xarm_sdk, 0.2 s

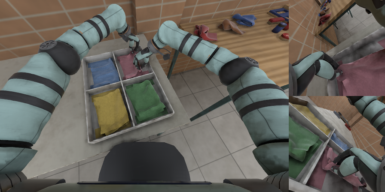R 579 21 47, -2 10 -99, -10 99 11, 2, tips 13 35 102, 19 48 104, 4 50 105. L 707 66 47, -12 14 -98, -63 76 18, 0, tips 14 -35 103, 15 -49 105, 4 -48 104. Base. Head 0 49. Camera 193 0 450, 46 0 -89, 0 -100 0
right.set_servo_cartesian([579.3, 20.9, 47.1, 173.9, -0.4, -174.1])
right.set_gripper_position(16)
right.move_thumb(13.0, 34.8, 102.3)
right.move_index(19.3, 47.8, 104.3)
right.move_middle(4.2, 49.9, 104.9)
left.set_servo_cartesian([706.7, 66.0, 47.3, 169.7, -0.2, -140.4])
left.set_gripper_position(2)
left.move_thumb(13.6, -35.5, 103.1)
left.move_index(15.4, -48.6, 104.6)
left.move_middle(3.7, -48.0, 104.0)
base.move(0.0, 0.0, 0.0)
head.move(0.0, 48.7)

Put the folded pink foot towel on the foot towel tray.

right.set_servo_cartesian([582.0, 13.4, 41.8, 177.0, -0.2, -174.1])
right.set_gripper_position(0)
right.move_thumb(15.7, 52.1, 94.2)
right.move_index(17.2, 34.9, 98.5)
right.move_middle(3.8, 43.1, 101.5)
left.set_servo_cartesian([711.3, 59.0, 42.3, 169.8, -0.1, -140.3])
left.set_gripper_position(1)
left.move_thumb(15.5, -54.8, 93.7)
left.move_index(16.3, -34.1, 98.5)
left.move_middle(4.0, -44.1, 101.9)
